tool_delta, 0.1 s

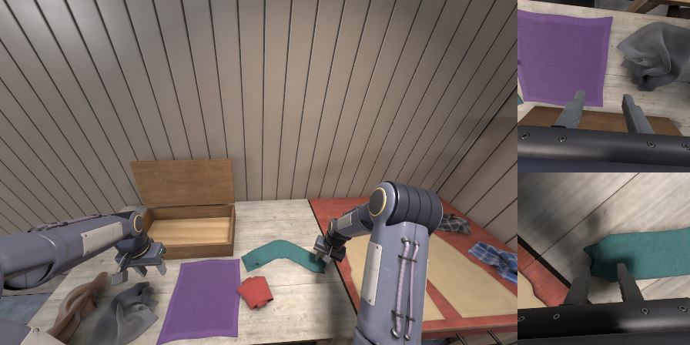R 280 742 412, -8 100 4, -87 -9 48, 36. L -339 574 282, 1 100 0, -100 1 -7, 51. Base. Camera 796, 0 56 83, 100 0 0

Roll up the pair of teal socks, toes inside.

R499503501501500500500 L500500500 B500500500
